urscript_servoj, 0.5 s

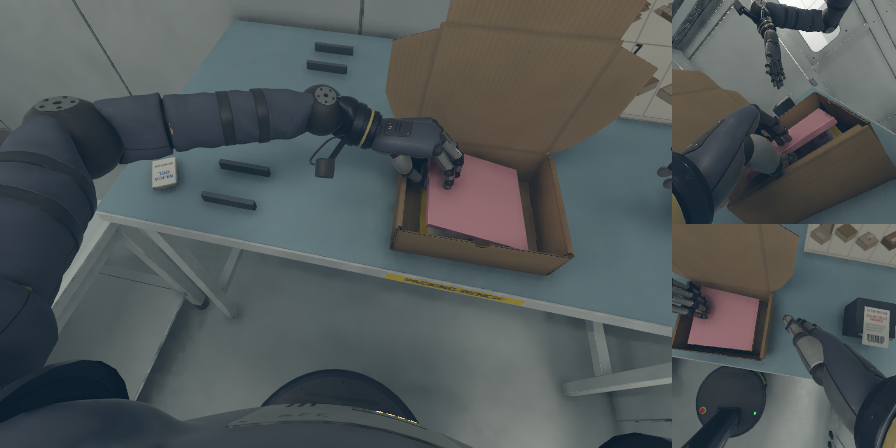R joints 5 77 24 120 99 -104 61, 360 -357 996, -35 51 -79, 81 -26 -52, 30, tips 56 104 75, 27 144 97, 4 153 102, -17 145 98, -40 122 85. L joints 75 25 -92 88 -30 32 99, 480 -118 872, -6 -59 -80, 9 80 -60, 17, tips 16 -28 125, 21 -59 125, 4 -61 125, -12 -57 121, -28 -55 110. Torso joints 602. Base. Head 7 58. Camera 118 8 1299, 52 6 -85, 12 -99 0
servoj([0.0926, 1.3366, 0.4132, 2.0887, 1.7362, -1.8119, 1.0715]) # right
rq_move(177) # right
set_thumb([0.056, 0.104, 0.075]) # right
set_index([0.027, 0.144, 0.097]) # right
set_middle([0.004, 0.153, 0.102]) # right
set_ring([-0.017, 0.145, 0.098]) # right
set_little([-0.040, 0.122, 0.085]) # right
servoj([1.3041, 0.4308, -1.6136, 1.5276, -0.5212, 0.5610, 1.7208]) # left
rq_move(211) # left
set_thumb([0.016, -0.028, 0.125]) # left
set_index([0.021, -0.059, 0.125]) # left
set_middle([0.004, -0.061, 0.125]) # left
set_ring([-0.012, -0.057, 0.121]) # left
set_little([-0.028, -0.055, 0.110]) # left
set_torso([0.602])
set_base([0.000, 0.000, 0.0000])
set_head([0.1188, 1.0185])

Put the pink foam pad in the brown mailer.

servoj([0.0948, 1.3403, 0.4103, 2.0896, 1.7387, -1.8096, 1.0738]) # right
set_thumb([0.055, 0.103, 0.075]) # right
set_index([0.027, 0.143, 0.097]) # right
set_middle([0.004, 0.153, 0.103]) # right
set_ring([-0.018, 0.144, 0.098]) # right
set_little([-0.040, 0.122, 0.086]) # right
servoj([1.6343, 0.2952, -1.9368, 1.5649, -0.6148, 0.4256, 2.0712]) # left
rq_move(193) # left
set_thumb([0.015, -0.024, 0.125]) # left
set_index([0.021, -0.063, 0.125]) # left
set_middle([0.004, -0.065, 0.126]) # left
set_ring([-0.012, -0.060, 0.121]) # left
set_little([-0.028, -0.059, 0.110]) # left
set_base([0.000, 0.000, 0.0002])
